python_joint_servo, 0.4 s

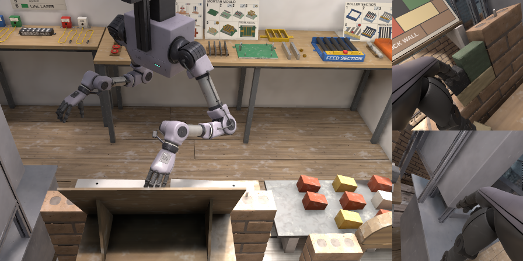R joints -28 1 138 0 -53 1, 373 -272 192, 34 0 -94, 94 0 34, 96, tips 15 -12 123, 26 105 124, 5 106 125, -16 106 122, -40 102 103. L joints -4 36 126 14 -70 45, 489 394 269, 27 -10 -96, -91 -36 -22, 85, tips 15 3 125, 25 -97 126, 5 -98 126, -15 -98 122, -38 -95 107. Torso joints 458. Base. Camera 1156 1075 1297, -63 -46 -63, -61 79 3
right.servo_j([-0.484, 0.014, 2.403, 0.004, -0.924, 0.011])
right.gripper.move(0.096)
right.move_thumb(0.015, -0.012, 0.123)
right.move_index(0.026, 0.105, 0.124)
right.move_middle(0.005, 0.106, 0.125)
right.move_ring(-0.016, 0.106, 0.122)
right.move_little(-0.040, 0.102, 0.103)
left.servo_j([-0.078, 0.625, 2.196, 0.237, -1.226, 0.788])
left.gripper.move(0.085)
left.move_thumb(0.015, 0.003, 0.125)
left.move_index(0.025, -0.097, 0.126)
left.move_middle(0.005, -0.098, 0.126)
left.move_ring(-0.015, -0.098, 0.122)
left.move_little(-0.038, -0.095, 0.107)
torso.move(0.458)
base.move(0.000, 0.000, 0.000)

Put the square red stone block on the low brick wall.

right.servo_j([-0.483, 0.006, 2.403, 0.002, -0.924, 0.004])
left.servo_j([-0.143, 0.418, 2.221, 0.168, -1.203, 0.470])
left.gripper.move(0.086)
left.move_middle(0.005, -0.097, 0.126)
left.move_ring(-0.015, -0.096, 0.122)
left.move_little(-0.038, -0.094, 0.107)
